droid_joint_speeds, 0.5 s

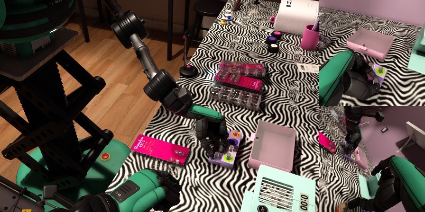R joints -59 116 28 83 26 45 36, 558 -320 115, 48 32 -82, 24 85 47, 40, tips 15 9 125, 15 84 126, 6 43 74, -10 40 66, -22 40 60. L joints 45 -2 -56 73 -15 -73 114, 608 -85 37, 40 -41 -82, -72 -69 -1, 6, tips 15 -31 125, 15 -61 125, 7 -44 73, -10 -40 65, -22 -39 59. Torso joints 230. Camera 658 -595 614, -28 70 -66, 93 37 0

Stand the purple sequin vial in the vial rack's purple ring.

[0.00, 0.00, 0.00, 0.00, 0.00, 0.00, 0.00, 0.59, 0.000, 0.000, 0.000, 0.000, 0.000, 0.000, 0.000, 0.000, 0.000, 0.000, 0.000, 0.000, 0.000, 0.000, 0.000, 0.01, 0.00, 0.02, 0.06, 0.01, -0.06, -0.04, 0.93, 0.000, 0.000, 0.000, 0.000, 0.000, 0.000, 0.000, 0.000, 0.000, 0.000, 0.000, 0.000, 0.000, 0.000, 0.000, 0.000]
